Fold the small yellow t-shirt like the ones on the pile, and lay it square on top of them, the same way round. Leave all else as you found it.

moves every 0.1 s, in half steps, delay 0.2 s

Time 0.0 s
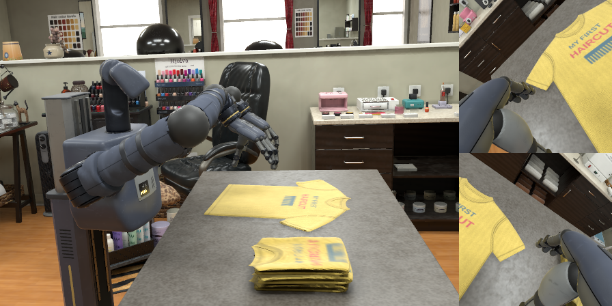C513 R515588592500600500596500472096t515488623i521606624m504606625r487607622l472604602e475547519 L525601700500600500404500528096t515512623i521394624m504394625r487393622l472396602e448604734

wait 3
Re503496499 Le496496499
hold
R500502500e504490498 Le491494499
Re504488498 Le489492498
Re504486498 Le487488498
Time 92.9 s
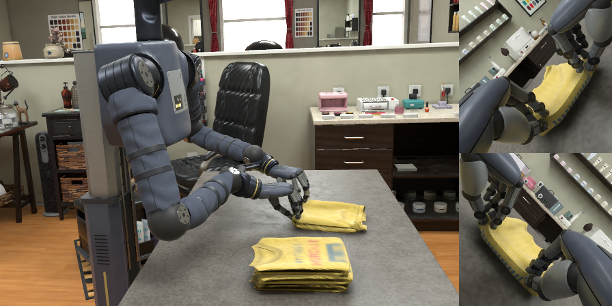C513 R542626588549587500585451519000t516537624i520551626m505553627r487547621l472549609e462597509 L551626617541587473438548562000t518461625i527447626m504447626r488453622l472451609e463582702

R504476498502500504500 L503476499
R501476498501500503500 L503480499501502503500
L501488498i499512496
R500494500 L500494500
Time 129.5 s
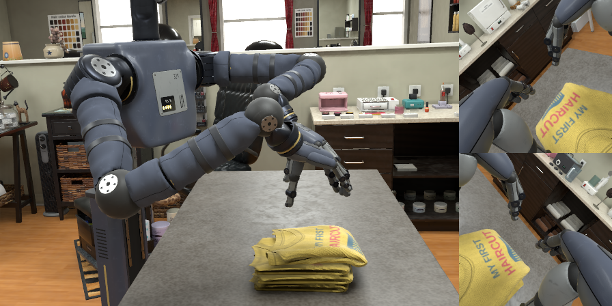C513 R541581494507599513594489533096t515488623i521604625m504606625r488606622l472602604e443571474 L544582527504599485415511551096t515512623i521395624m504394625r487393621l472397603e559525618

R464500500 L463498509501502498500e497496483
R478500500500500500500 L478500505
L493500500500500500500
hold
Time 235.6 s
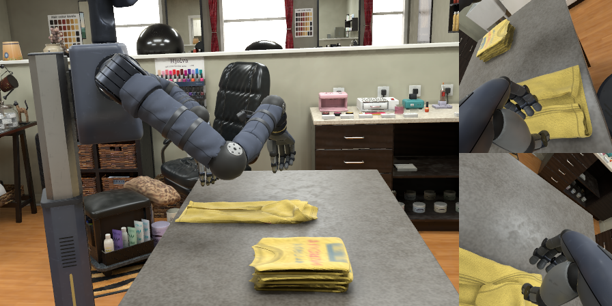C513 R533601626497600491533509594030t515524624i521569625m504570625r487570621l472572610e496572539 L475611638500600500474500597031t515476624i521431625m504430625r488430622l472428609e440549733

R494492491505520496500 L526478529500472500500
R492494490505520496500 L526480529500472500500
R490494489507520497500 L526480529502472501500
R490496489506520499500 L528480530502472501500
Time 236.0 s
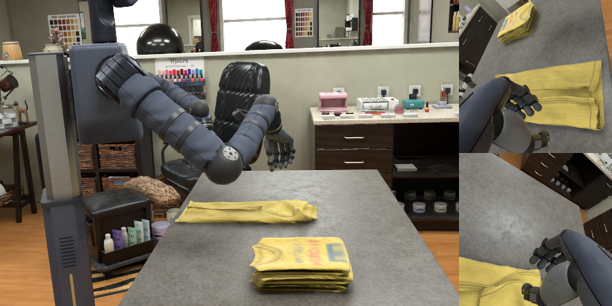C513 R532599625499600496547504588030t515524624i521569625m504570625r487570621l472572610e493574536 L481607644500600499455500589031t515476624i521431625m504430625r488430622l472428609e435547736

R492498490506520499500 L531482530501472498500
R494500494 L520488520501482498500
R497500498501504498500 L507496507500494500500
L500500500
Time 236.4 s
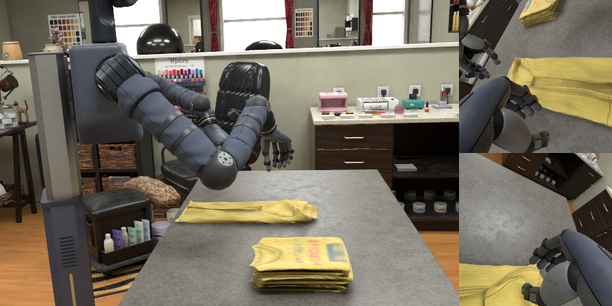C513 R530598623499600500559500581030t515524624i521569625m504570625r487570621l472572610e490576532 L487603650500600500438500578031t515476624i521431625m504430625r488430622l472428609e432545738

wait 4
L498500499
hold
hold
hold
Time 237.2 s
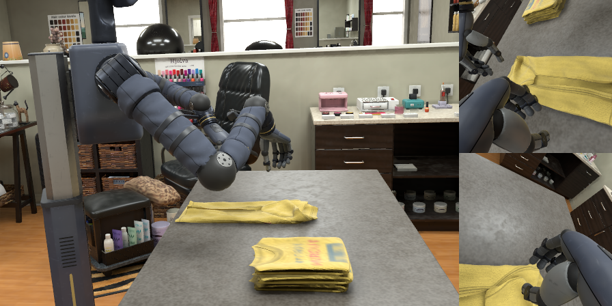C513 R530598622500600500559500580030t515524624i521569625m504570625r487570621l472572610e489577532 L486603650500600500437500578031t515476624i521431625m504430625r488430622l472428609e431545738

B499500496
B494500483
B487500465
R498498496 L498498496 B482501448
R496496492 B478501436
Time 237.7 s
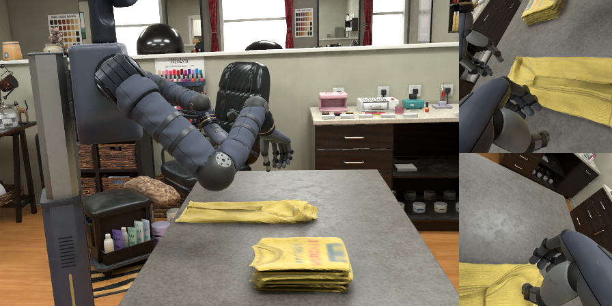C513 R530598621500600500561500580030t515524624i521569625m504570625r487570621l472572610e487577530 L487603649500600500439500579031t515476624i521431625m504430625r488430622l472428609e433545737

L499498494 B476502431
B476502431
B479502438
B483501451
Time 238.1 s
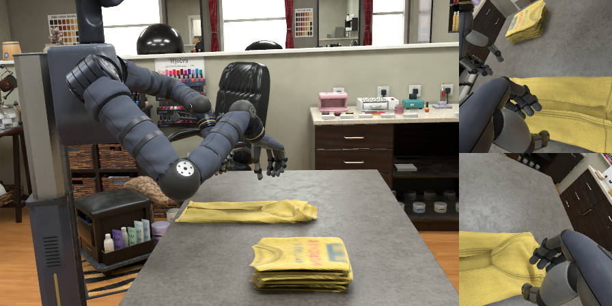C513 R521598596500600500573500569030t515524624i521569625m504570625r487570621l472572610e465577515 L484603632500600500452500588031t515476624i521431625m504430625r488430622l472428609e445545728

L501500503 B488501468
R503502502 B494500486
R504502505 L502500504
hold
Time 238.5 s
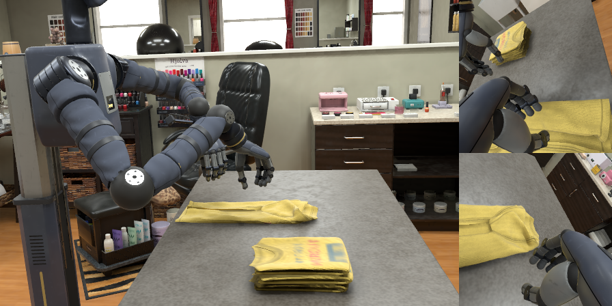C513 R512598577500600501582499558030t515524624i521569625m504570625r487570621l472572610e443577504 L479602618500600500465500594031t515476624i521431625m504430625r488430622l472428609e456545718

hold
hold
hold
hold
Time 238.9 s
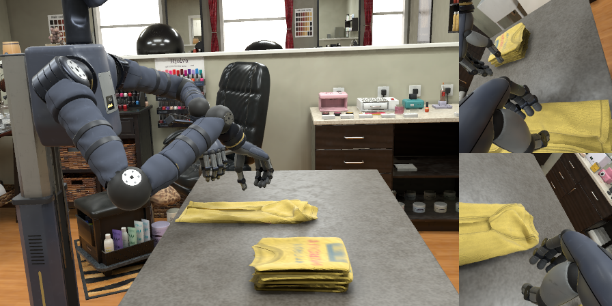C513 R511598576500600500583500556030t515524624i521569625m504570625r487570621l472572610e442577504 L479602617500600500467500594031t515476624i521431625m504430625r488430622l472428609e456545718

hold
R506502506500502500500t500495500i500505500m500505500r500505500l500505500 L516500508500496500500t500505500i500495500m500495500r500495500l500495500
R512504510501504498500 L531500515500490500500
R516506513503506499500 L539500521498488499500
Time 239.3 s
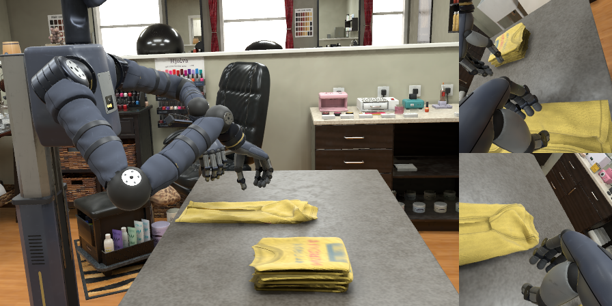C513 R511598576500600500582500557030t515524624i521569625m504570625r487570621l472572610e442577504 L479602617500600500466500594031t515476624i521431625m504430625r488430622l472428609e456545718

R517508514503508499500 L544500524498486499500
R519508515501508498500 L547502523498486499500
R519510515501508498500 L550502523498484499500
R520510513502510497500 L552502522498484499500
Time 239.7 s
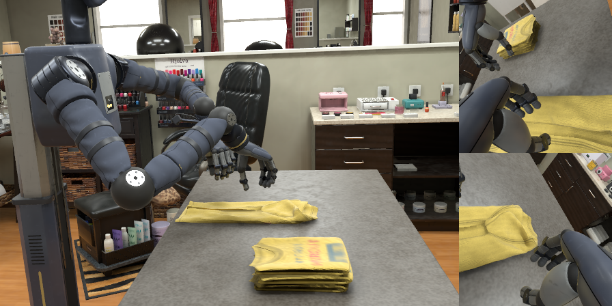C513 R514600579501600502585499553040t515520624i521574625m504575625r487575621l472576610e444578507 L487602621500600499459501591040t515481624i521426625m504425625r488425622l472423609e454544719

R522512514504510498500 L555502522498482499500
R522512517503510499500 L558502521500482500500
R524512518503510499500 L557504518500482500500
R523512520504510498500 L558504514499482497500
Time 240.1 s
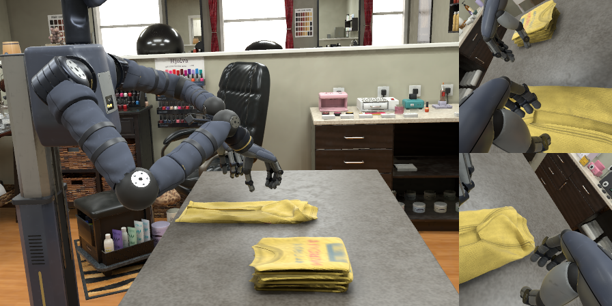C513 R518601582502600503588497548040t515519624i521574625m504575625r487575621l472576610e445579512 L496603625501600498450502586040t515481624i521426625m504425625r488425622l472423609e454544720

R524514518502510497500 L557506511499480497500e512500489
R522514517502510497500 L558504507498480499500
R524512518504510498500 L557504504497480498500
R523512520504510498500 L555506503497480498500
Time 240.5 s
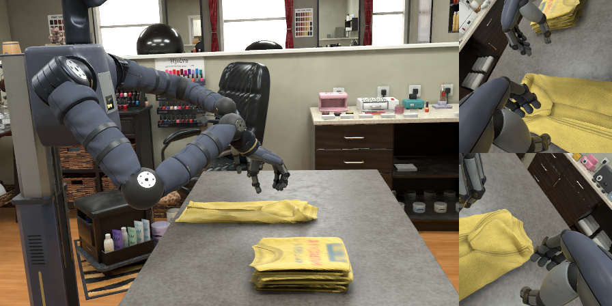C513 R524605586503600505591495540040t515519624i521574625m504575625r487575621l472576610e447581517 L510604629502600498437502577040t515481624i521426625m504425625r488425622l472423609e456545718

R523510520501510498500 L554508502496480499500
R521510519501510498500 L552510501494480498500
R521510519502508497500 L550512500494480498500
R522510517504508498500 L548514500494482498500
